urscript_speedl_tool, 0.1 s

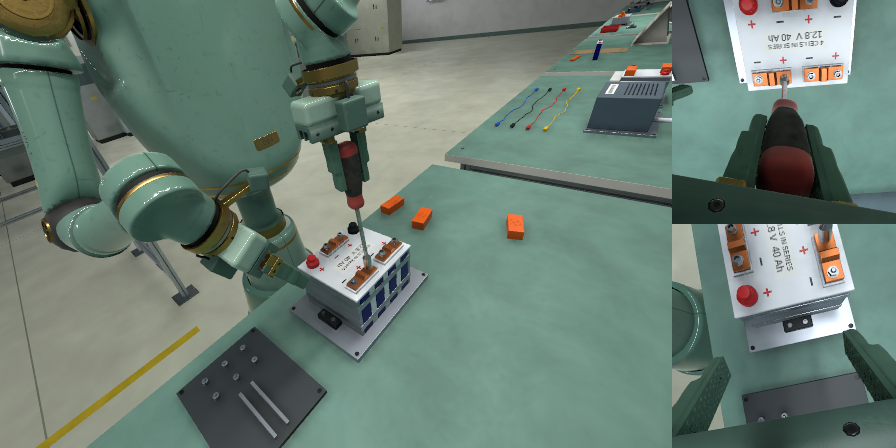R -137 305 346, 34 86 37, 73 0 -68, 94. L -7 198 403, 6 100 -5, 86 -3 50, 30. Base. Camera 504, -9 57 82, 99 15 0

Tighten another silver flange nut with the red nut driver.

speedl(in_tool([0.000, 0.000, 0.000, 0.00, 0.00, 0.00]), a=5) # right
rq_move(37) # right
speedl(in_tool([0.009, -0.016, 0.004, -0.05, -0.04, 2.13]), a=5) # left
rq_move(209) # left
set_base([0.000, 0.000, 0.00])
